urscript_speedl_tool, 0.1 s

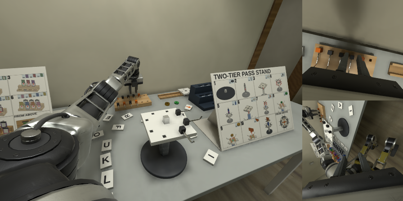R 268 145 5, -59 71 39, 59 71 -39, 36. L -117 329 717, -11 94 33, 95 0 32, 26. Base. Head 48 29. Camera 1157, 0 49 87, 100 0 0

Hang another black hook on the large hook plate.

speedl(in_tool([0.000, 0.000, 0.000, 0.00, 0.00, 0.00]), a=5) # right
rq_move(172) # right
speedl(in_tool([-0.012, 0.001, 0.032, 0.00, 0.00, 0.00]), a=5) # left
rq_move(195) # left
set_base([0.000, 0.000, 0.00])
set_head([0.00, 0.00])
